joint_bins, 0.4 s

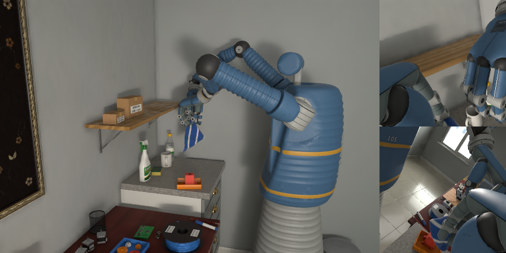R joints 138 7 -13 84 -138 82 45, 626 -286 1232, -3 12 -99, -24 96 12, 57, tips 26 33 198, 37 116 200, 7 116 200, -22 116 193. L joints 121 21 70 116 -122 -53 108, 634 -119 1265, 13 -34 -93, -97 17 -20, 0, tips 25 -64 198, 38 -84 201, 7 -80 198, -22 -81 194. Torso joints 408. Camera 128 1709 1637, 26 -94 -21, -96 -27 0

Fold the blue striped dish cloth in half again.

142 130 122 153 146 101 143 94 128 128 128 128 128 128 128 128 128 128 128 128 133 133 126 130 134 127 122 1 128 128 128 128 128 128 128 128 128 128 128 128 129
